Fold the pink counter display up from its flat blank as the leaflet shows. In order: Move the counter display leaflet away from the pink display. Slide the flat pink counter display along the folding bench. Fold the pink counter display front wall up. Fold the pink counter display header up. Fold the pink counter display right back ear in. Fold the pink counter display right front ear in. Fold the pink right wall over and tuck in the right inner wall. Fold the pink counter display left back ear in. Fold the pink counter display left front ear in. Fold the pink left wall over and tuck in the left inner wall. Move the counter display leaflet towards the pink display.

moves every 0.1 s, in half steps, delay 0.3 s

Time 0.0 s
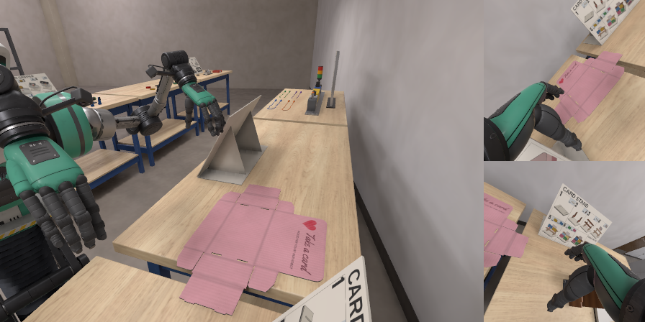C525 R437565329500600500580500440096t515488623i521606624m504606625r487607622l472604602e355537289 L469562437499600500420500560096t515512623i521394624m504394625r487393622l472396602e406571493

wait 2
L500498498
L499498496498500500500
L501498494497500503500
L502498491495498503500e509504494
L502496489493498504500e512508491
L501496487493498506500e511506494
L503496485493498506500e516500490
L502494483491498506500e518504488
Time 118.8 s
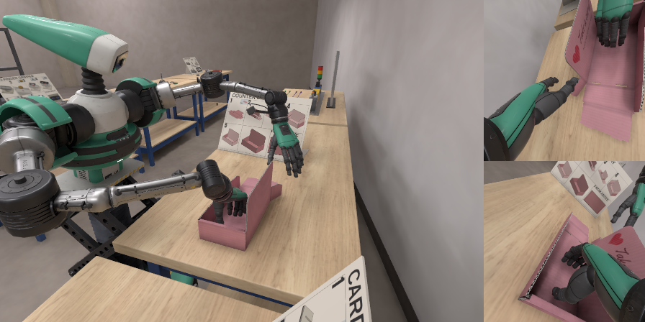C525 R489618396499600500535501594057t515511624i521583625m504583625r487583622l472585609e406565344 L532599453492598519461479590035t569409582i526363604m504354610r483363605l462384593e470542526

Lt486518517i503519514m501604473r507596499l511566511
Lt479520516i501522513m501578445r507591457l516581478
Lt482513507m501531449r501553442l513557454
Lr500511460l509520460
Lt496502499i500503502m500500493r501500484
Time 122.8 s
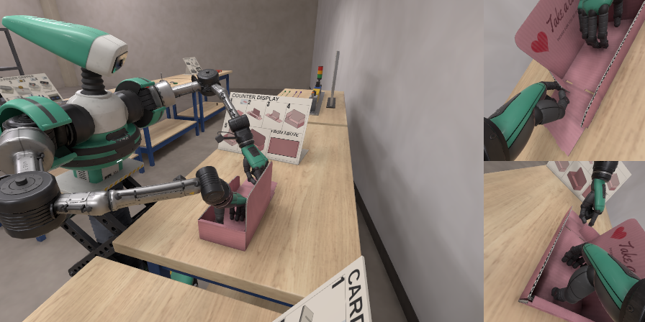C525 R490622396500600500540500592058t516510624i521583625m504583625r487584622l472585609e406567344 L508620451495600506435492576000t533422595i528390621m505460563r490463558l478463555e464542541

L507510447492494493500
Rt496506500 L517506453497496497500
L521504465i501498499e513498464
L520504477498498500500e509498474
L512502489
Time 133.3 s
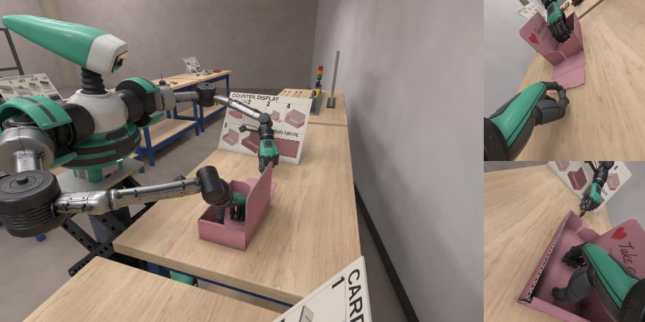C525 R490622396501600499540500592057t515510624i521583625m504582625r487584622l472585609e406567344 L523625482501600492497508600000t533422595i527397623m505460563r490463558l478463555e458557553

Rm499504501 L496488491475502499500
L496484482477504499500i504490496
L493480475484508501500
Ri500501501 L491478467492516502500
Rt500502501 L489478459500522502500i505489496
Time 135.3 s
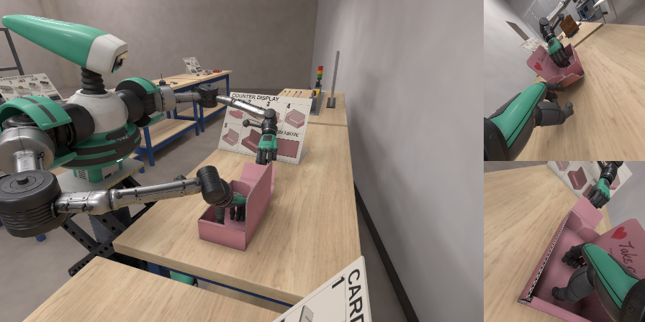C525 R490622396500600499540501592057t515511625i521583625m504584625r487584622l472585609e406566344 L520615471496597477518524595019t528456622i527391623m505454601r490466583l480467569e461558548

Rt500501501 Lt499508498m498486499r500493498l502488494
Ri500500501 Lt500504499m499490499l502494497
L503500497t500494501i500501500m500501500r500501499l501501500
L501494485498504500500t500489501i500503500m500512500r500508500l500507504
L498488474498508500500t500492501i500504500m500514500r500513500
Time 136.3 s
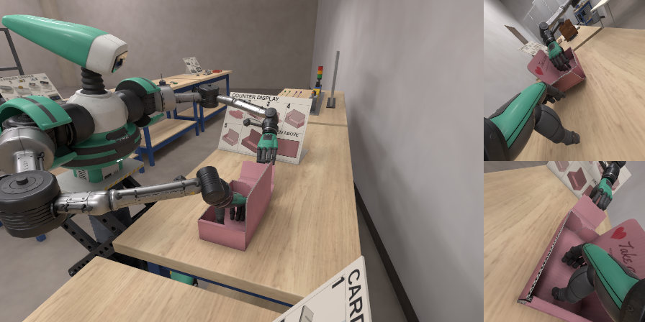C525 R490622396500600500540500592057t515510624i521583626m504583625r487584622l472585609e406567344 L519612467495597475522525594081t515502624i521406628m504406625r487406621l472404606e463557546

Ri499501500 L498486472500508500500t500495500i500504500m500505500r500505500l501507501
Rt499501500 L495484468500506500500t500495500i500504500r500504500
L492482463t500495500m500504500r500505500l500505500
L489482459t500495500i500504500
Rt499502500 L488482455t500495500i500504500m500503500r500504500l500502500
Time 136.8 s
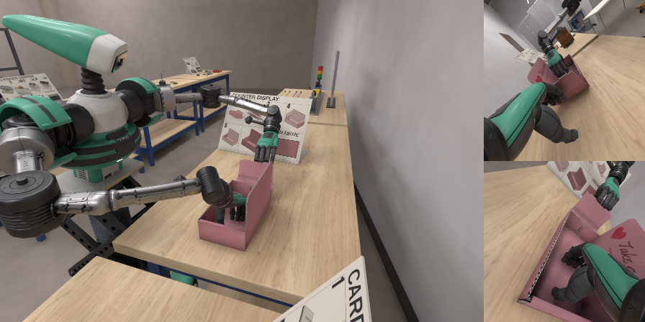C525 R490622396501600500540500592057t516510624i521582626m504583625r487584622l472585609e406567344 L517608460492597475530526592067t515495624i521412626m504414626r488412621l472411609e466557541

Rm500501500 L486488452i500501500r500502500
Ri499501499 L485494450t500489499i500505499m500503499l500501500
L485500450t501483498i500509499m500504499r500501500
L485504450t500501500i500501500m500499500
Rt499502501m500500501 L486512454m500496501
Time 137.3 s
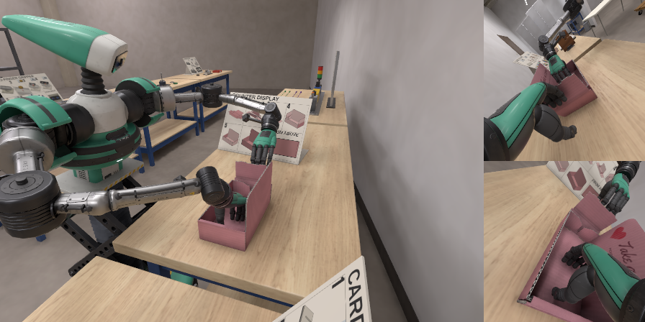C525 R490622396501600500540500592058t515510624i521583626m504583625r487584622l472585609e406567344 L514603449492597476531526591054t515488624i521418626m504420625r488418621l473416609e467555537

Ri501500501 L486518456t499509501i500497500m500495501r500501500l500502500
L489528459502500500500t499504501i500495501m500496501l500501500
L490538463504500499500t500502500i500494500r500499500
Ri501499500 L494546473512500497500t500501500i500494501m500497501r500499500l500499500e509500474
L495548478519500494500t500499500i500499500m500499500r500502500l500501500e510490469
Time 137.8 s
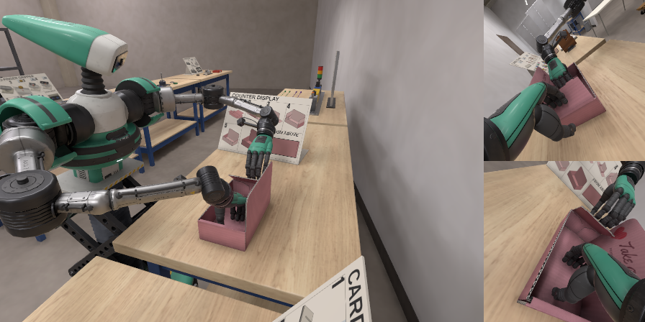C525 R490622396500600499540501592058t515510624i520584625m504583625r487584622l472585609e406566344 L509604437492597475531526591047t515485624i521425625m504421625r488419621l472417609e469556532

L499544486527502490500t500494500i500504500m500502500e509484465
L502538491530504489500t500491499i500507499m500504499r500507500l500506500e508480461
Rm500500501 L506530499527504492500
Ri500499500 L507524503519504494500t500494499i500504500m500503500r500505500l500506500
L505518503511504496500i500504500m500503500r500503500
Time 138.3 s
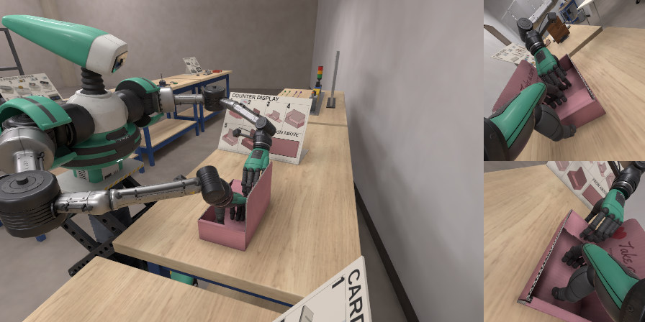C525 R490622396500600499540501592058t515511625i521583625m504583625r487584622l472585609e406566344 L507615431496599489533512594051t515485625i521420626m504419625r488421621l472418609e471556524

L504512501507504496500t500497500r500503500l500503500
L506508501508502498500t500497500i500504500m500503500r500503500l500503500
Rt500502500 L506506501506502499500t500497500r500503500
L504506501502504500500t500497500i500504500m500503500r500503500l500503500
L504506501t500497500i500504500m500503500r500503500l500503500
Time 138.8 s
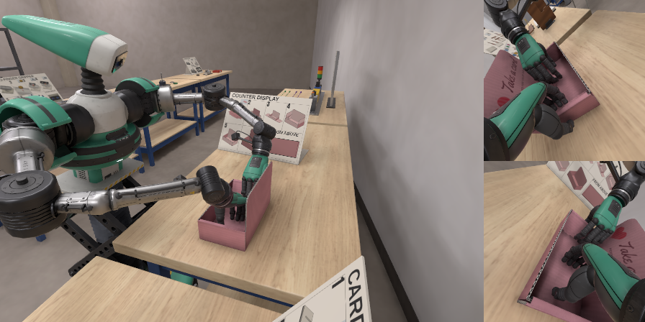C525 R490622396500600499540501592057t515511625i521583625m504583625r487584622l472585609e406566344 L507620432502600504537495593036t515476624i521426625m504424625r488428621l472426609e472553518

L504506501t500497500i500504500m500503500r500503500
Lt500497500i500504500r500503500l500503500
Ri500501500 Lt500496499i500505499m500503500r500503500
Rt500502499 Lt500494499i500505499m500503500r500503500l501503500
L504504501t500493498i500506499m500503499r500502500
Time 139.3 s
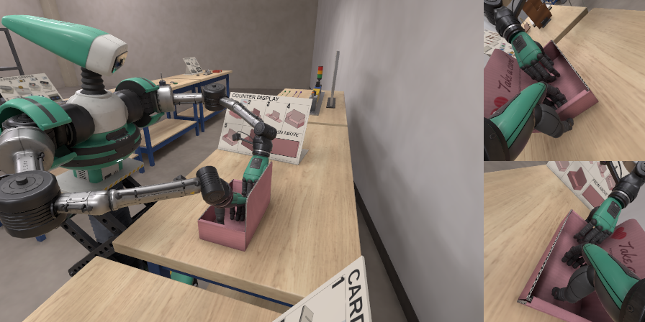C525 R490622396501600499540500592057t515510625i521582625m504583625r487584622l472585609e406567344 L508621433503600507538493592028t515473624i521430625m504428625r488432622l472430609e473553517

L505502503498502500500t501492498i500506499m500503499
L505502503495502503500t501491498i500507499r500503499l500501500
Rt500502501m500499501 L505504505491502504500t501490497i500508498m500503499
L505504505491502504500t501489497i500509498m500503499l500501500
Rt499503501i499500500 L505502505493502504500t501489497i500510498m500504499l500501500
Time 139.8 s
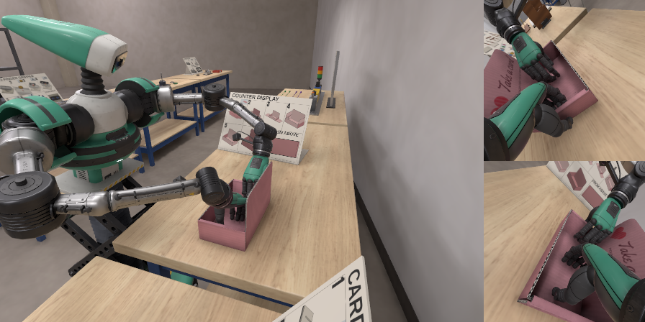C525 R490622396501600500540500592058t515510623i521583625m504584625r487584622l472585609e406567344 L508621433503600505539494592024t515471623i521431625m504431625r488433622l473434609e473554518

L505502505493500504500t501489497r500503499
Lt501488497i499512497m500505499
L504502501498500502500t501487497i499513497m500506499r500504499l500501500
Ri501500500 L504502501t501486496i499514496
Lt501485495i500515496m501507498l500501500
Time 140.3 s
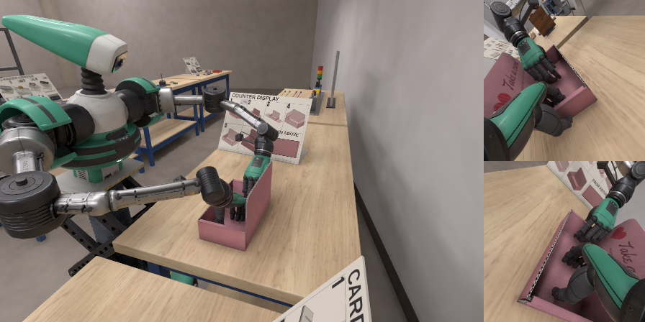C525 R490622396501600500540500592058t515511624i520583625m504583625r487584622l472585609e406567344 L508621434499600497540503591021t516468623i521431626m504432625r487434622l473435609e472557520

Rm501498500 Lt501483494i500516496m501507498r501504499l500502500
Rt499503501 Lt501482494m501507498r501504499
Lt502481493i499515495m500506498r501504499
hold
Lt502480493i499515495m500506498r500503499l500501500
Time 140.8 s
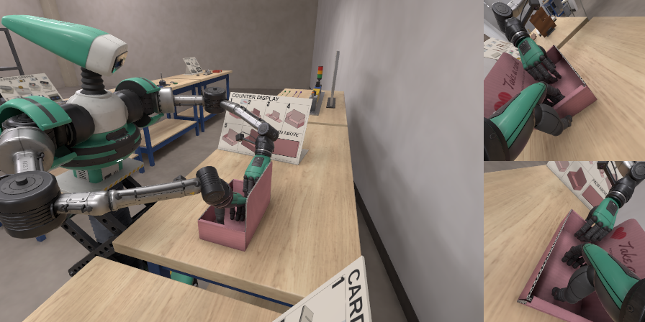C525 R490622396501600499540500592058t515510624i521583625m504583625r487584622l472585609e406567344 L508621434499600497540503591016t515466623i521435625m504435625r488436621l472437609e472557520

Lt502480492r500503499
Rm500499501 Lt502480492i500514496m500505499l500501500
Ri499501501 Lt503479491i500511496m500505499r500501500l500502500
Lt503478490i500512495
Lt503476489i500513495m500504498r500501500l500502500
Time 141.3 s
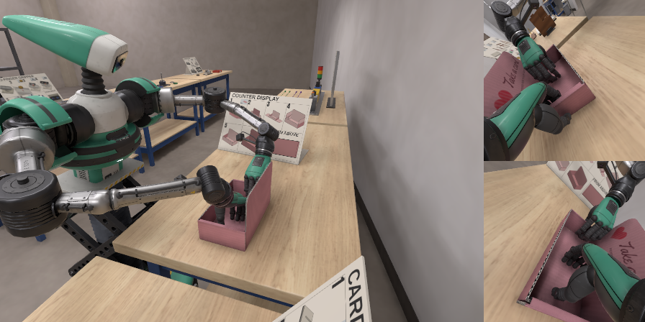C525 R490622396500600499540501592057t515510625i521582625m504582625r487584622l472585609e406566344 L509621435499600497540503592005t515461622i520442624m504441623r488440620l472438609e472557521

Lt503475488i500514494m500505498l500502500
Rt500504499m499500500 Lt503474487i500515494
Rt500500499i500507499m500505500r500504500l500504500 Lt503473487m500505498r500501500
R497526497t500497499i500509499m500508500r500506500l500506499 Lt502479491i499512496m500504499
R495518497t500496500i500510499m500509500 Lt501482493i498510497m500503499
R492492500t500495501i500508500m500509501 Lt501485494i498508497m501502499r500500501
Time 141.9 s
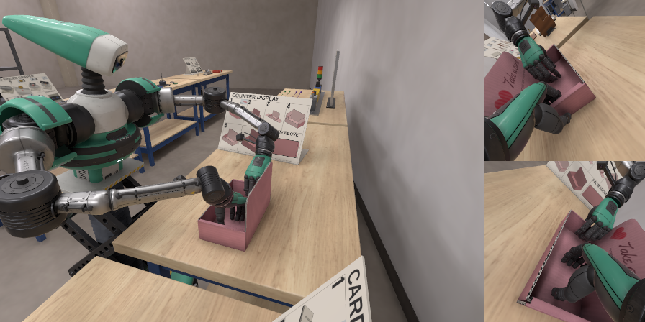C525 R490622396500600500540500592057t515510625i521582626m504582626r487584622l472585609e406567344 L509621435499600497540503592004t516461622i521442624m504442623r488441620l472441609e472557521

R486458503t500494501i500502500m500508501 Lt501487495i499507497
R483422506i500497500m500503500 Lt501489496i500507497
R480408511t500499500i500496500m500498499e492458490 Lt500491497i500507498m500502499r500501500
R481426518500502500500m500496500
R485450524502508500500m500497500 Ll500501500
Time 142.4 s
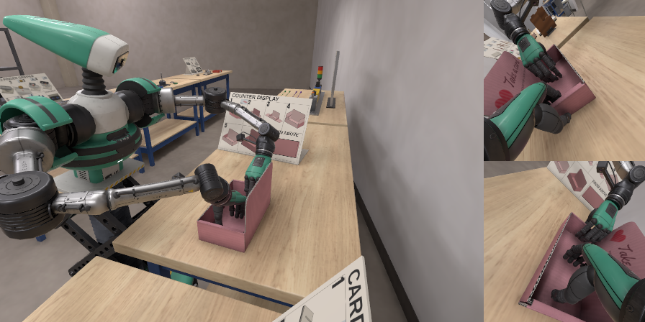C525 R488616396500600500540500592072t515505625i521592625m504592626r487589622l473589609e404564342 L509621434498600497540503591004t516461622i520441624m505441624r488441621l472442609e472557520

R488472521503520497500 L500502500t500491498
R490484519505530495500 Lt500492498i500507498
R488490521505534495500
R489494523507536494500i500499500 Lt500491497m500503499l500501500
R489496525507536494500
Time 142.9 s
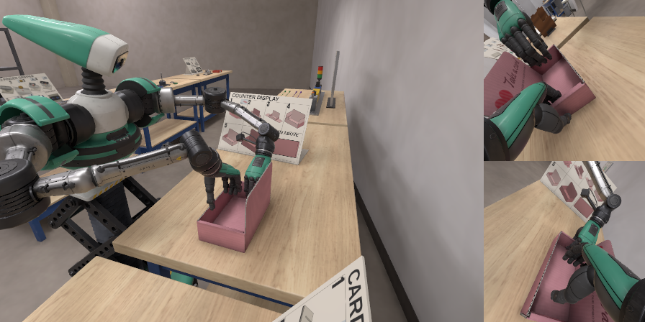C525 R485602401501600501547499588069t515505625i521589625m504589625r487589622l473589609e401558340 L509621434498600497540503591005t515461623i521441625m504441624r488441621l472442609e472557520

R489498527505534495500
R490500529505534495500 Ll501501500
R490500531507536492500e493488497
R488502529507536492500
R488500529505534495500
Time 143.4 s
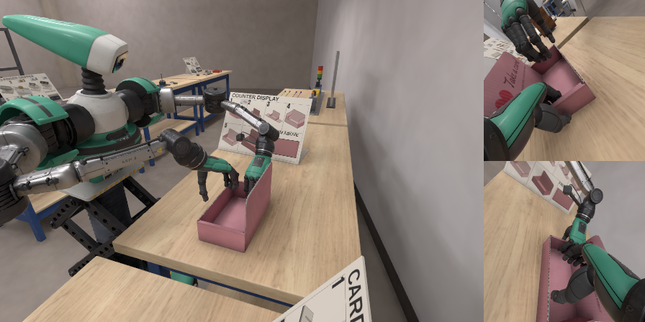C525 R482600407508600504573492568069t515505625i521588625m504589625r487589622l473589609e395556337 L508621434498600497540503591005t515462623i521442625m504441624r488441621l472443609e472557520

R492502528505536495500
R496502529505536495500r500499500l499502500
R499502533505532495500t500501500m500499500
R502504538505530493500
R514508556505528493500
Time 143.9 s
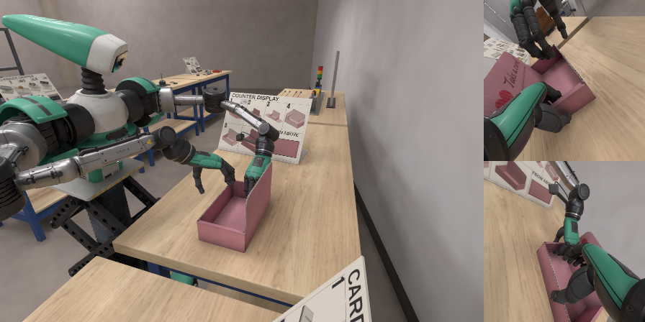C525 R480600415516599505590484540069t515505625i521588625m504589625r487589622l473589609e396555337 L508621434498600497540503591005t515462623i521442625m504441624r488442621l472443609e472557520

R524512573503524493500e579512554
R527514570501520494500e577508561
R524510552499516494500
R512506528500510498500
Lt501492498m500504499l499501500
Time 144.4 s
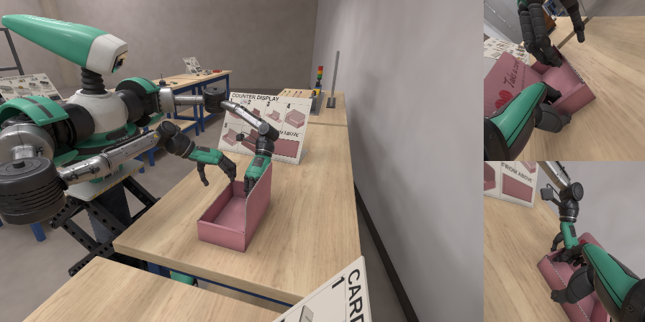C525 R483602428523597504596477514068t515505625i521588625m504588625r487589622l472591609e410559346 L508621434498600497540503591005t515462623i521442625m504442624r488442621l472443609e472557520

hold
hold
R503516495
R506530490500498500500
R504530491 Lt500491497m500505498l501502500
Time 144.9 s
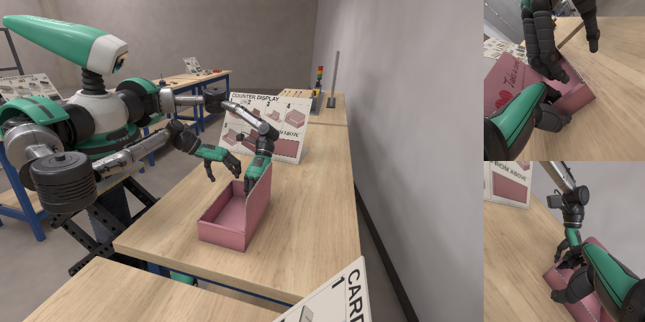C525 R486603435525597502597475506068t515505625i521588625m504588625r487589622l472591609e418560353 L508621434498600497541503591005t516462624i521442625m504442624r488442621l472443609e472557520

R501524494
R497520495
R495516497
R495520497
R495526497
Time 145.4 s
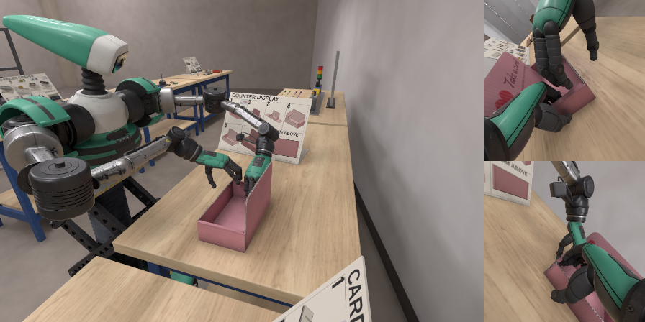C525 R486609434525597502597475507068t515505625i521588625m504588625r487589622l472591609e417563352 L508621434498600497541503591005t516462624i521442625m504442624r488442621l472444610e472557520

R495530497i500496501
R497536497i500494502
R497540495i500491502e500506502
R498542492i499488502
R500540492i498484502
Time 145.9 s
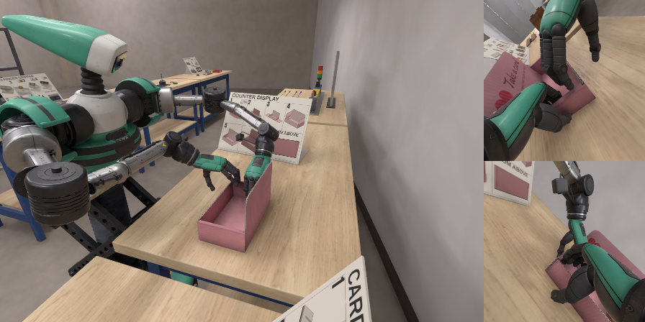C525 R485611433529596503596471507071t515505625i521594624m504588625r487588622l472591609e415565351 L508621434499600497540503591005t515462624i521442625m504442624r488442621l472444610e472557520

R503538493i497481502
Ri497479502
Ri497477502
Ri498475501
Ri498474501
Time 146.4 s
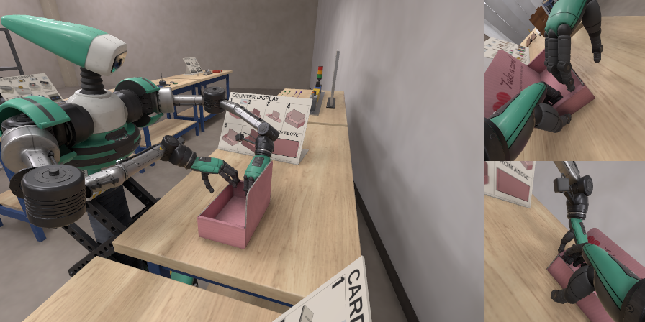C525 R484612433532595504594468507073t515506625i522600624m504588625r487588622l472591609e414566350 L508621434499600497540503591005t514462624i521442625m504442624r488442621l472444610e472557520

Ri498472501 Lt502493498i500505499m500504498l500500499
Ri498470500 Lt501498499i500502499m500501499l500500499
Ri499469499 Lt500501500i500499500m500499500r500499500l500499500
Ri499468499 Lt500501500i500499500m500499500r500498500
Ri499467498 Lt500501500i500499500m500499500l500499500
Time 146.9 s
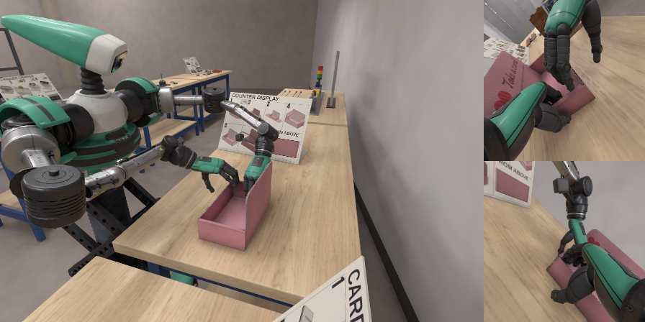C525 R484612433532595504594467507072t515506625i521597624m504588625r487588622l472591609e414566350 L508621434499600497540503591005t515462624i521442625m504442624r488442621l472444610e472557520

Ri499466498 Lt500501500i500499500m500499500
R499536496i500465498
R502512498i500465497
R505484497i500464497 L504498499t500502500i500498500m500498500r500497500l501498500
R503456497e509464504 L502482500t500503500m500497500l501497500
